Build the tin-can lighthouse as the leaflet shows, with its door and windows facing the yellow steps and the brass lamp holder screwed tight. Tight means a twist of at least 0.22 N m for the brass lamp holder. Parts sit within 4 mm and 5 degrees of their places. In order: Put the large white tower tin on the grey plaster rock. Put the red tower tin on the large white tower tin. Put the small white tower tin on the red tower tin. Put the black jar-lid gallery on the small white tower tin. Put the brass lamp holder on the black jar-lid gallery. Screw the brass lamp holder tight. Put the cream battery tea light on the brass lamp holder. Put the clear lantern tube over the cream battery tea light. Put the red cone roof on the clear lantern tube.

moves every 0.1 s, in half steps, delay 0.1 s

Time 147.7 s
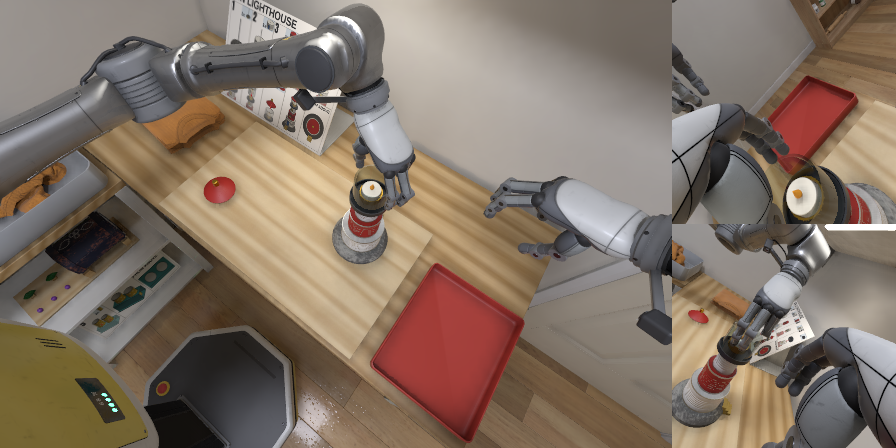C564 R572603301484596523444472578056t513515634i526586635m506587635r489543571e560578195 L524616331502600506438496579086t510501634i526398635m507398635r489456569e426588358

L494432499
L477432506
L445450518
L410474534498500501500t500497500i500505500m500504500
L382492544t501494500i500509500m500507500
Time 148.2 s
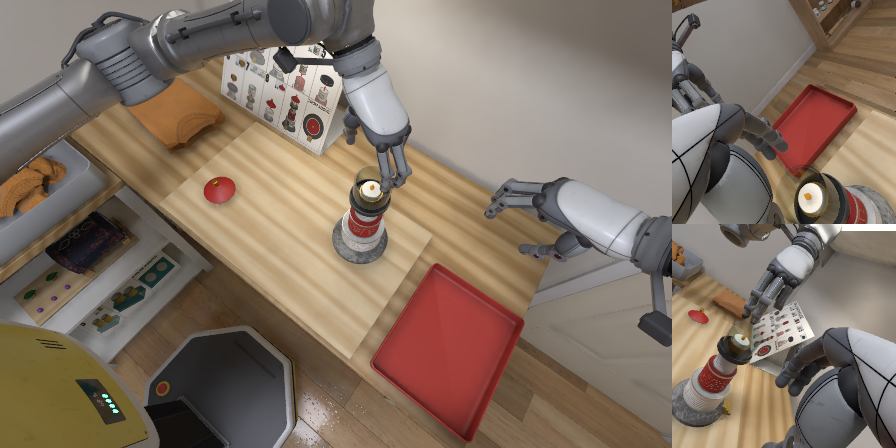C564 R572603301483596523444472578056t513515634i526586635m506587635r489543571e560578195 L511603335503600506438497579087t510501634i526398635m507397635r489456571e419582363

L370502547496500501500t501491500i500511500m500510500e387520550
L367504546t502490500i500511500m500511500
L367504546t502489500i500510500m500511500
L367504546498500504500t502489500i500511500m500511500
L367510546496500505500t502490500i500511500m500511500
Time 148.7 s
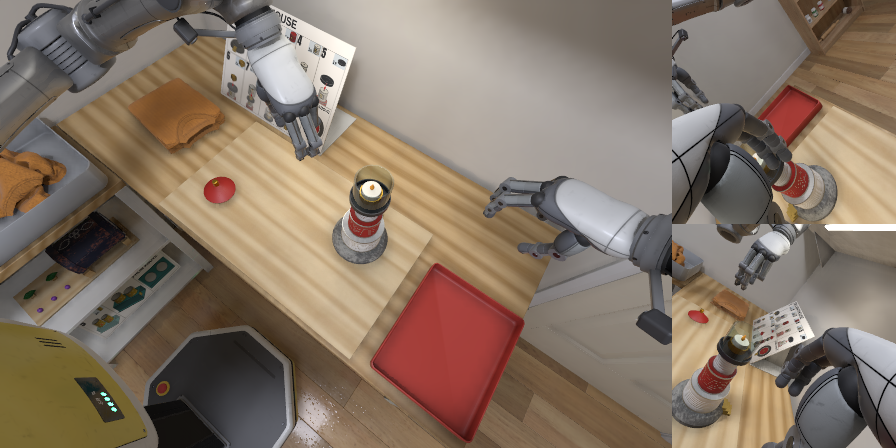C564 R572603301484596523444472578056t513515634i526586635m506587635r489543571e560578195 L480604347503600505438498578057t512487634i526414635m507412635r489456571e386587374

L369520545t502490500i500511500m500511500
L373536545497502502500t502491500i500504500m500511500
L383558541495502503500t501491500i500504500m500505500
L395580537t500498500i500503500m500504500
L410598532t500497500
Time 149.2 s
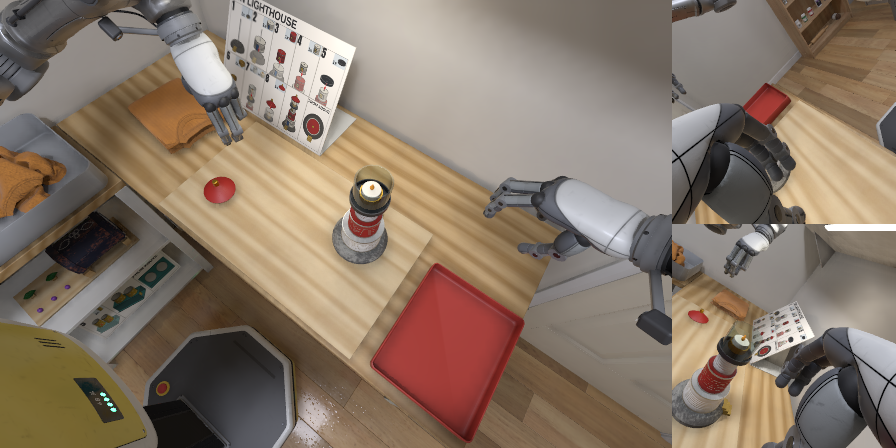C564 R572603301484596523444472578056t513515634i526586635m506587635r489543571e560578195 L446619359502600502439499579032t514474634i526426635m507426635r489456571e353594372

L421612527498500504500i499500500m500502500
L432618524t500493499i499502500m500504499r500500498
L441622520498500501500t500499500i500501500m499500500r500501500e444542470
L450620515498500501500t500498500i500501500m500501500
L462606511t500502500m500498500r500500501
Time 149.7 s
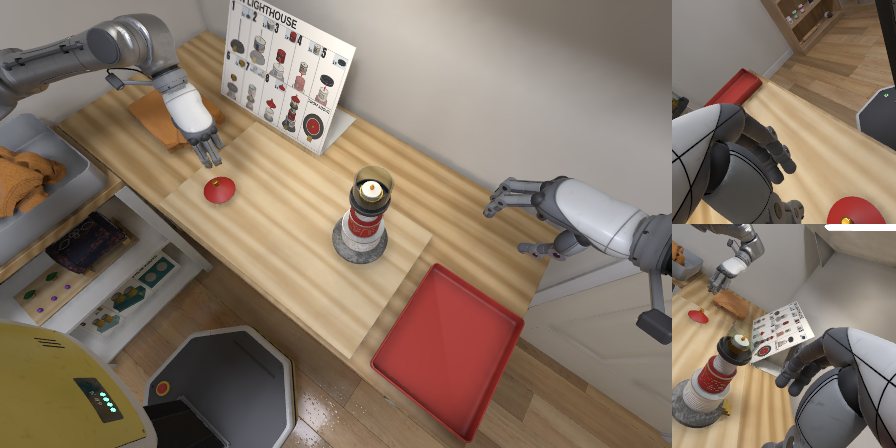C564 R572603301484596523444472578056t513515634i526586635m506587635r489543571e560578195 L431648364501600500439501579027t515471634i525427635m507428635r489457571e334606364

L480578506t500501500
L491546501
L496518498
hold
L499498498500500500500
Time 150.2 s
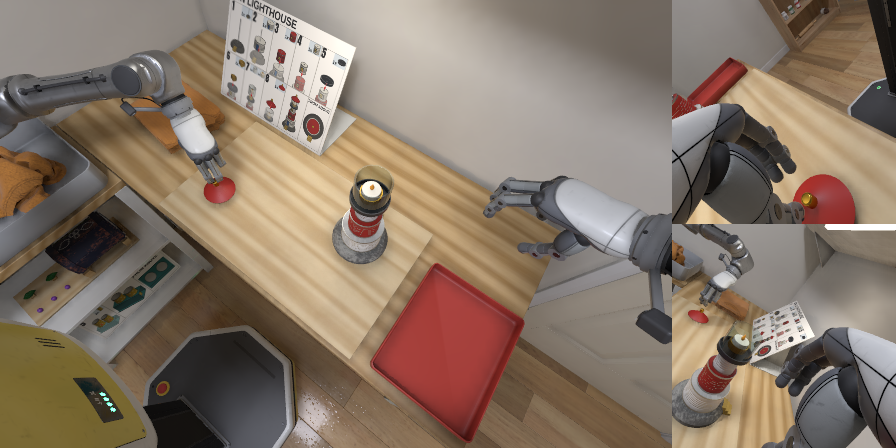C564 R572603301484596523444472578056t513515634i526586635m506587635r489543571e560578195 L428660365500600500438500579028t515472634i525427635m507427635r489457571e332611362

L499498498
L499508498
L501526497
L501538497
L499542498
L499534498500500500500t500498500i500502500m500503500
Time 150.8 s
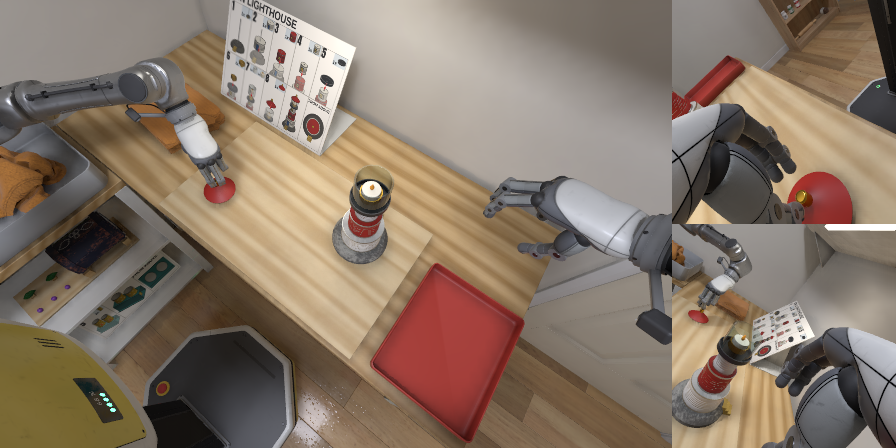C564 R572603301484596523444472578056t513515634i526586635m506587635r489543571e560578195 L429666365500600500438500579028t515472634i525427635m507427635r489457571e333615361

L499524498t501496500i500504500m500504500
L497514499m500504500
Lt500497500i500504500m500504500
Lt500497500i500504500m500504500
Li500504500m500504500
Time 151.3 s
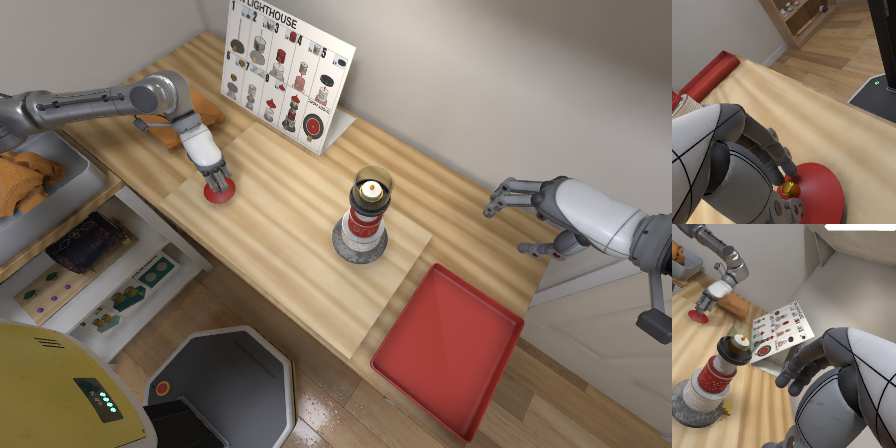C564 R572603301484596523444472578056t513515634i526586635m506587635r489543571e560578195 L429671365500600500439500579018t516467634i525433635m507433635r489457571e333617360

Lt500497500i500504500m500504500
Lt500497500i500504500m500504500
Li500504500m500504500
Lt500497500i500505500m500504500
Lt500501500i500501500m500504500
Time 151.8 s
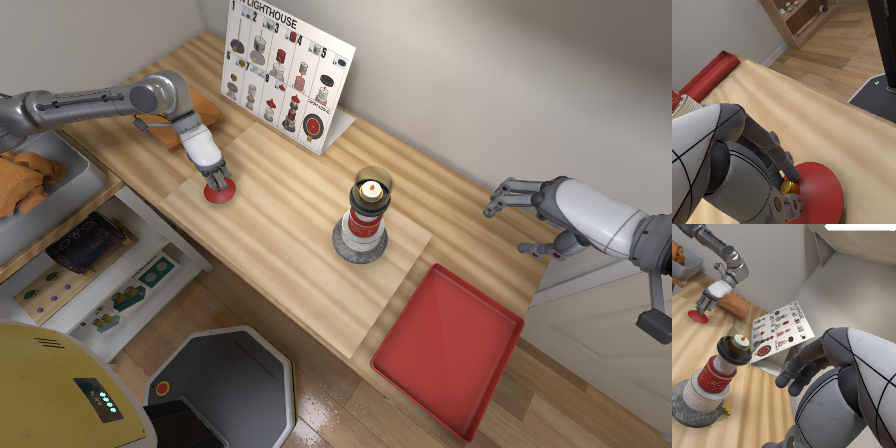C564 R572603301484596523444472578056t513515634i526586635m506587635r489543571e560578195 L429671365500600500439500579009t516464634i526438636m507439635r489457571e333617360

Li500499500m500505500
Lt500496499i500502499m500501499
Lt501490498i499505499m500501499r500500497
L499500498t501493498i500504499m500499499
L501500497t500494499m500501499r500500497
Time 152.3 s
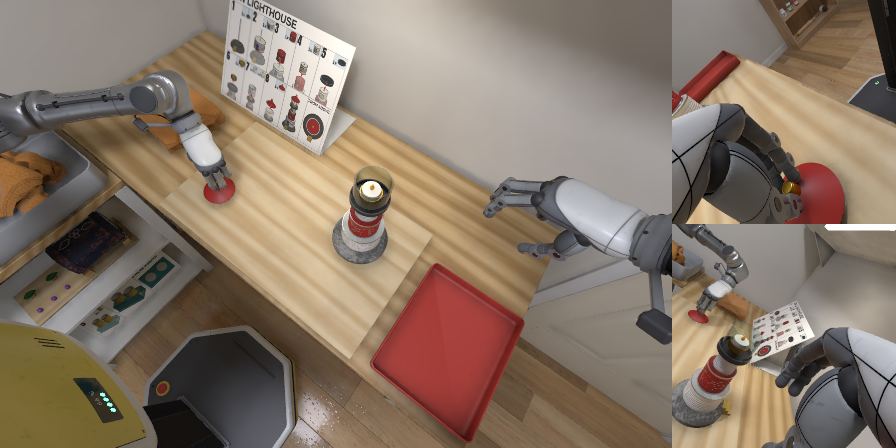C564 R572603301484596523444472578056t513515634i526586635m506587635r489543571e560578195 L429671365500600500439500579007t516463634i526439636m507440635r489456569e334617360

Lt500494498i499504498m499502498r500500497
Lt501493498m499503499r500500497
Lt501492498i499505499r500500497
Lt501492498r500499497
L499494498t500492498i499506498r500499497
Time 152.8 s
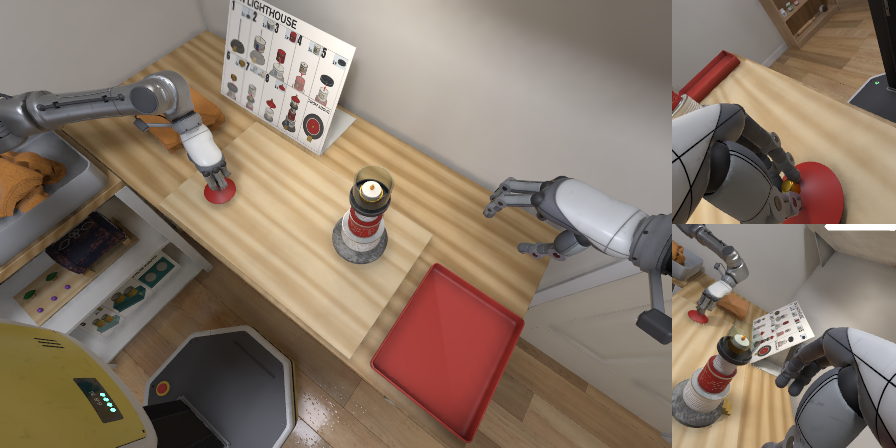C564 R572603301484596523444472578056t513515634i526586635m506587635r489543571e560578195 L429671365500600500439500579006t516463634i526439636m506441634r489456565e334617360

L499474498t500492498r500499497
L499446498t500492498
L509412496t500491497r500499498
L522386490t500491497i498506498m500503499
L542378484t500490497i498507498r500498499
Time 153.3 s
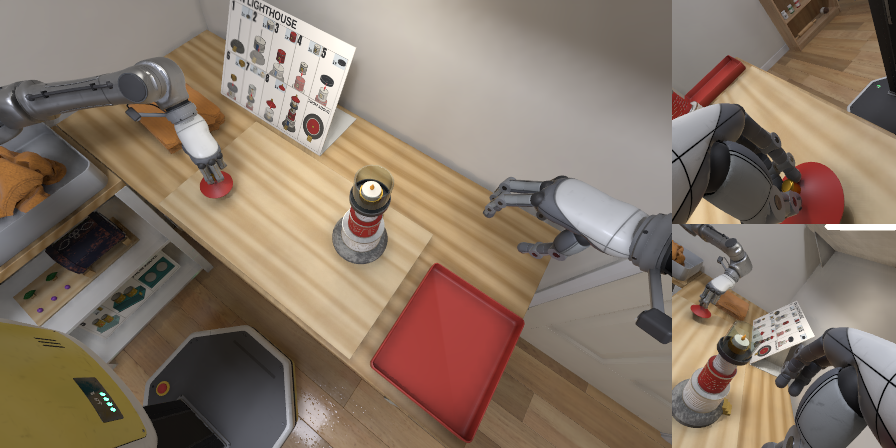C564 R571603301484596523444472578056t513515634i526586635m506587635r489543571e560578195 L431657365500600500438500579006t516462634i526439635m506441635r489455561e335610363

L560384478t500490497
L579396473t500490497i498508497
L591408467t500490497
L600418462t500490497
L603424459t500490497
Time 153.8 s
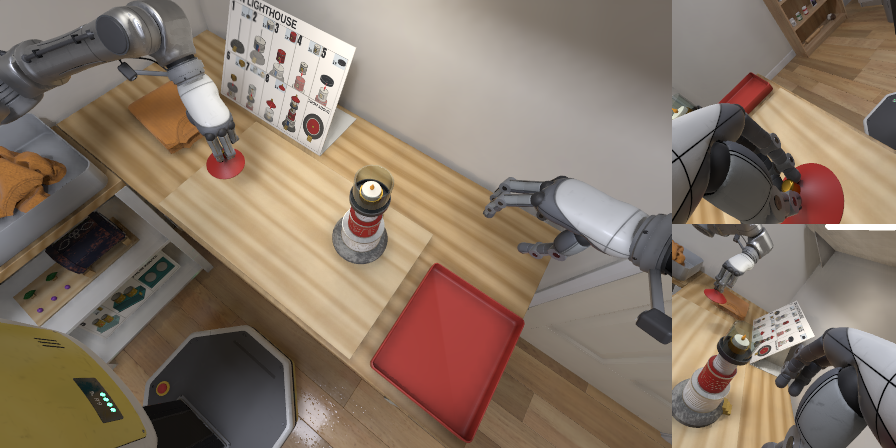C564 R572603301484596523444472578056t513515634i526586635m506587635r489543571e560578195 L453627357499600500439500579006t516462634i526439636m506442635r489453560e358601372

L604426461t500490497
L606428460t500490497e617458508
L604430461t500490497e618454500
L606430460t500490497
L608434460t500490497
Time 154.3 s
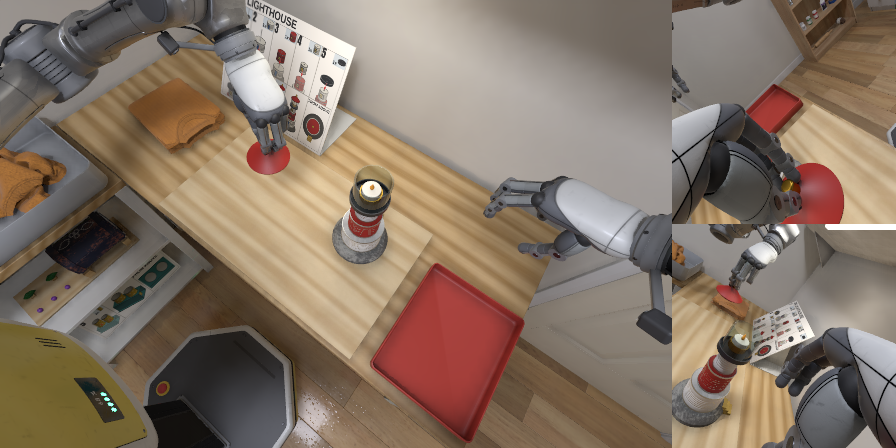C564 R572603301484596523444472578056t513515634i526586635m506587635r489543571e560578195 L482608346499600500439500579006t516462634i526439636m506442635r489453560e389590373

L610440459t500490497
L615458459t500490497
L618476456t499490497
L615492459t499490497
L602504462t499490497
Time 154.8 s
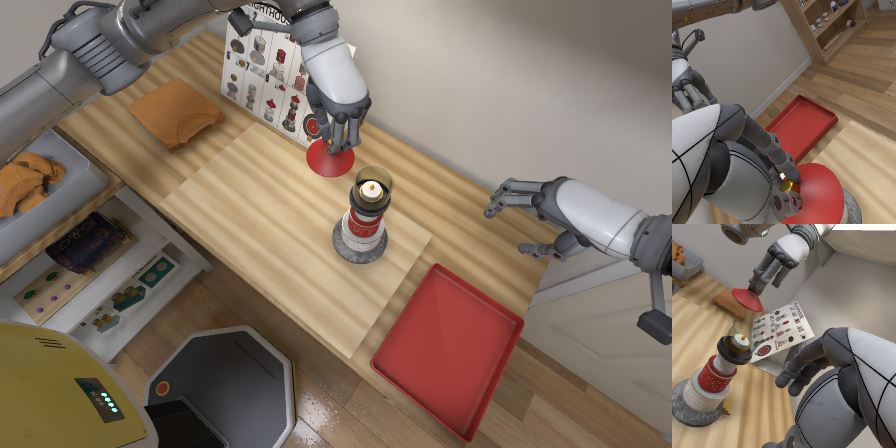C564 R572603301484596523444472578056t513515634i526586635m506587635r489543571e560578195 L514598335498600499439500579006t516462634i526439635m506441635r489453560e421580362

L570520475t499490497
L534530489t499490497
L509522499t499490497
Lt499490497
Lt499490497
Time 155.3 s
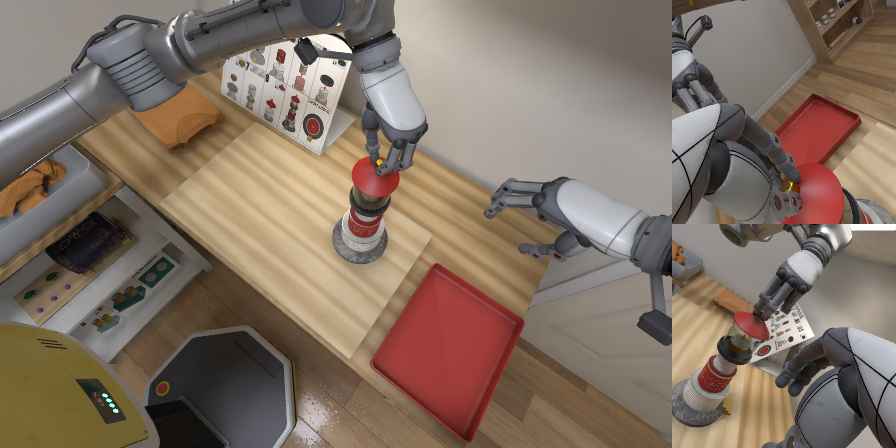C564 R572603301484596523444472578056t513515634i526586635m506587635r489543571e560578195 L525603331499600500439500579006t516462634i525439635m506441635r489453560e429581356

L497500499t499490497m500502499
Lt499490497
L496502501499500498500t499490497
L496506501498500497500t499490497
L496508501t499490497
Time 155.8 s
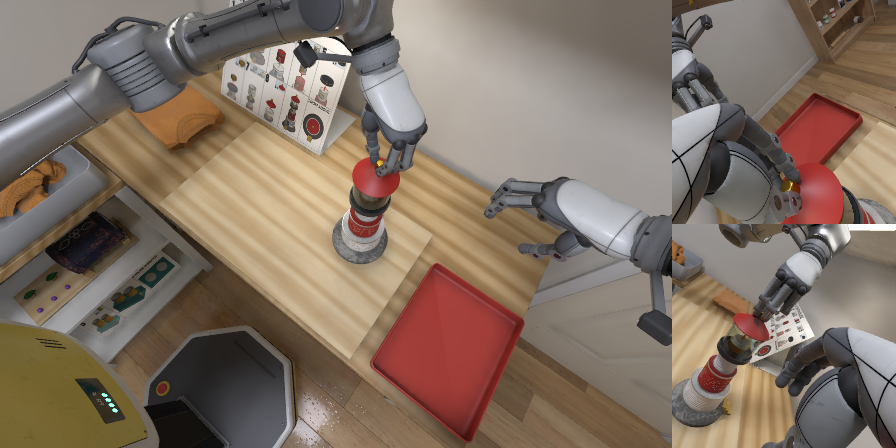C564 R572603301484596523444472578056t513515634i526586635m506587635r489543571e560578195 L525604331501600499439501579006t516462634i525439635m506441635r489453560e429582357

L494508499t498490497
L496508498t498490497
L497510499t498490497
L497510499t498490497
L494508499t498490497
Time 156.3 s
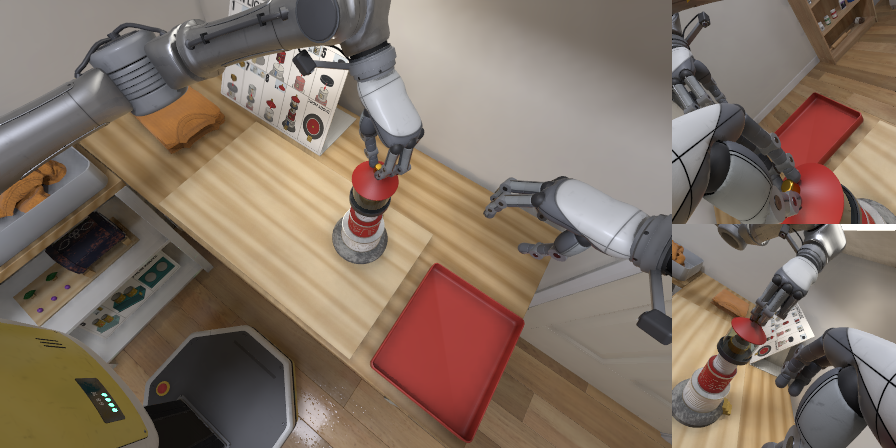C564 R572603301484596523444472578056t513515634i526586635m506587635r489543571e560578195 L525607331501600499439502579006t516462634i525439635m506441635r489453560e428584357

L496504498t498490497
L497504499t498490497
L497498499t498490497
Lt498490497
Lt498490497
Lt498490497
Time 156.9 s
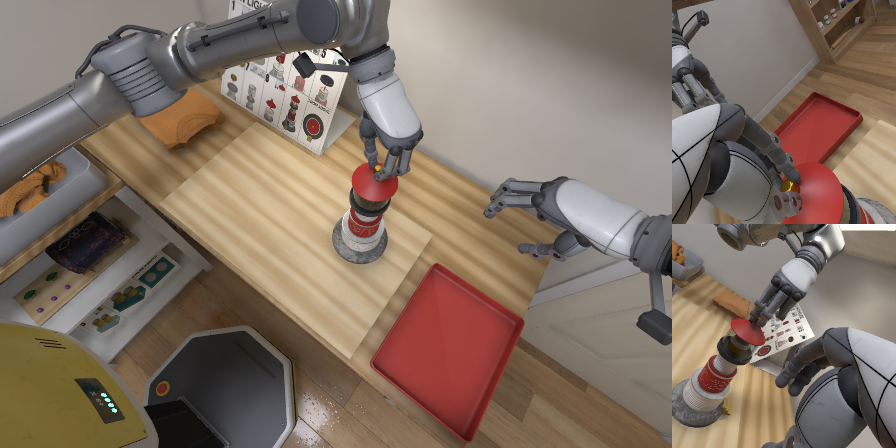C564 R572603301484596523444472578056t513515634i526586635m506587635r489543571e560578195 L525607331501600499439502579006t516462634i525439635m506442635r489453560e428584357

Lt498490497
Lt498490497
Lt499495499i499504499m500501500
Lt500499500i500501500m500501500
Lt500501500i500499500m500499500
hold
Lt500501500i500499500m500498500
Li500499500m500498500
Lt499504500i500495500m500495500
Lt499505499i500493499m500491500r500502505
Lt499504500i500495500r500503507
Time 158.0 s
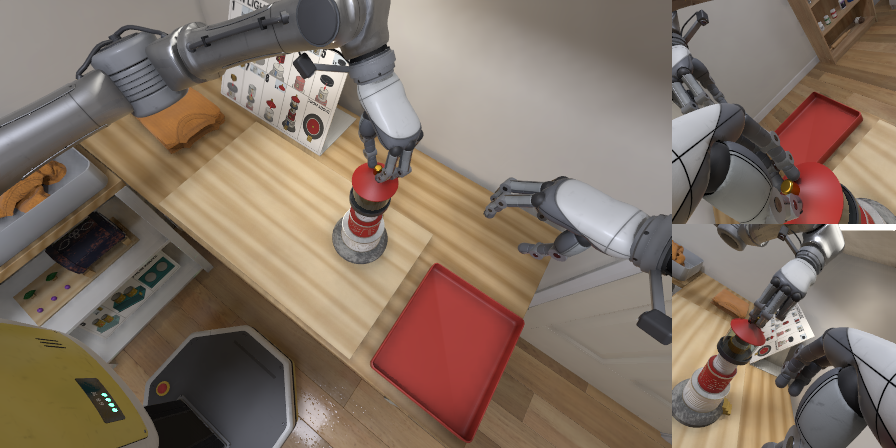C564 R572603301484596523444472578056t513515634i526586635m506587635r489543571e560578195 L525607331501600499439502579017t516467634i526433635m506435635r489454561e428584357

Lt500501500r500503507
L496492501t500502500i500497500m501497500r500501506
L496482501t500503500i500496500m501496500
L488468501
L471456503r500500501
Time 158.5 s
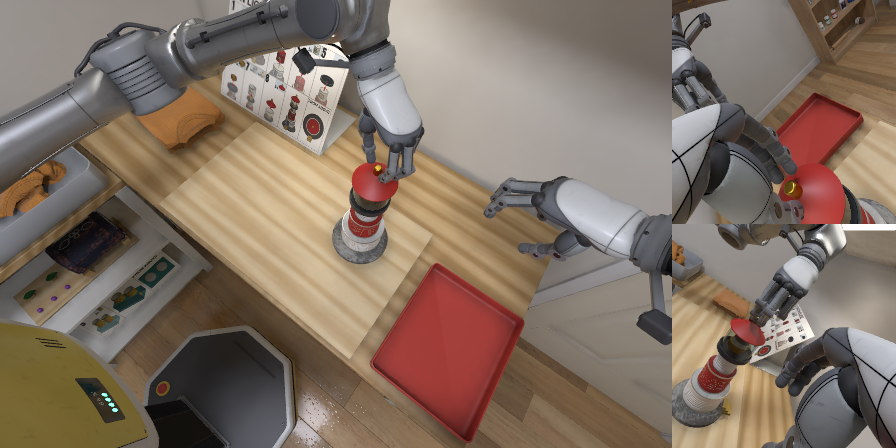C564 R572603301484596523444472578056t513515634i526586635m506587635r489543571e560578195 L524604331501600499439502579027t515471634i526428635m507427635r489456570e428583357

L442458510
L409476518
L386494524
L380500526
L392500522
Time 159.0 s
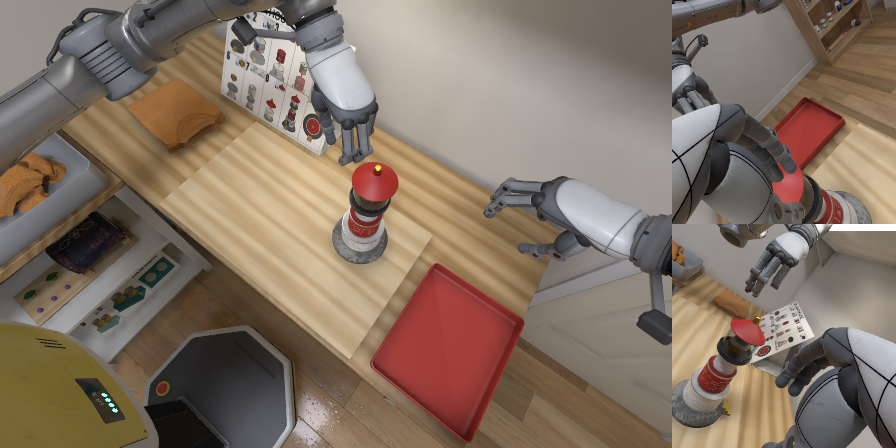C564 R572603301484596523444472578056t513515634i526586635m506587635r489543571e560578195 L501598336502600499438502579028t515472634i526427635m507427635r489456571e408585368

L421500515
L452500508
L478500503e486496505
hold
hold
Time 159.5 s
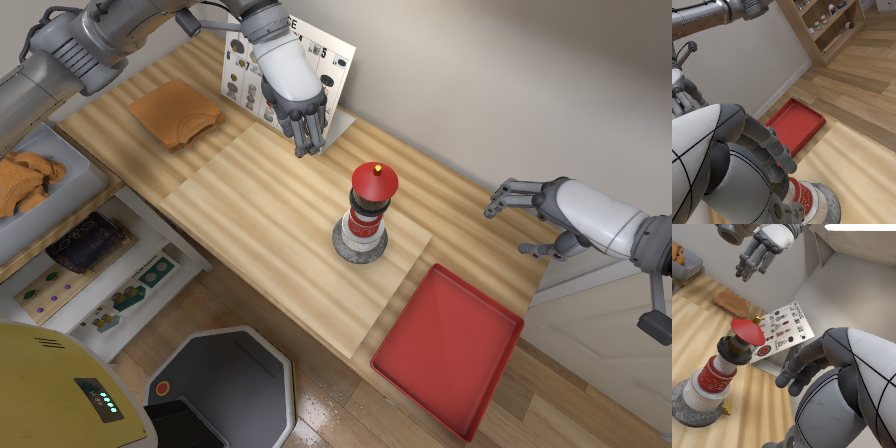C564 R572603301484596523444472578056t513515634i526586635m506587635r489543571e560578195 L490599339502600499439502579028t515472634i526427635m507427635r489456571e398586371

hold
hold
hold
L496498501
hold
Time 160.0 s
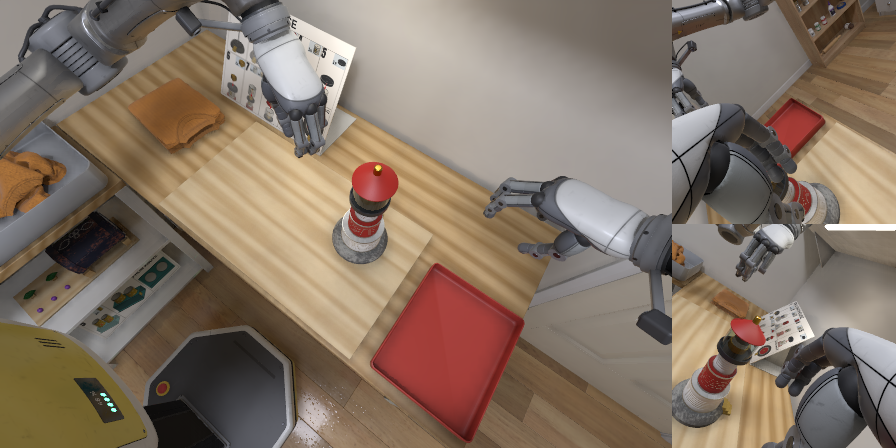C564 R572603301484596523444472578056t513515634i526586635m506587635r489543571e560578195 L489599339501600499439502579028t515472634i526427635m507427635r489456571e398586371

hold
hold
hold
hold
hold
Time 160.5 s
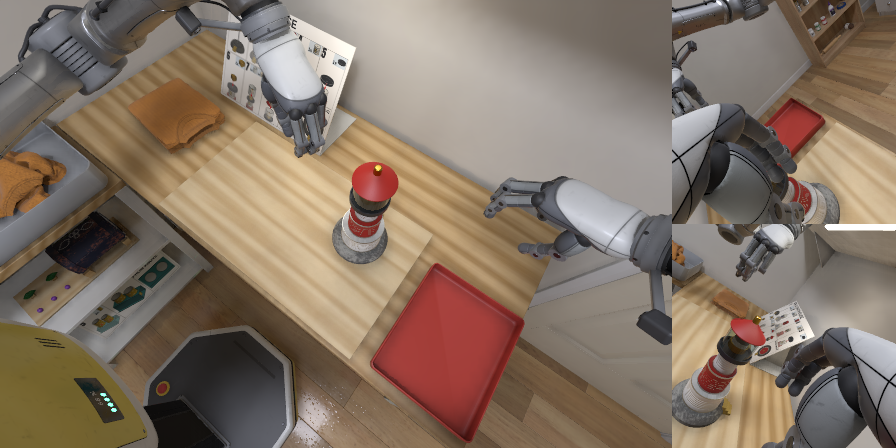C564 R572603301484596523444472578056t513515634i526586635m506587635r489543571e560578195 L489599339501600499439502579028t515472634i526427635m507427635r489456571e398586371

done
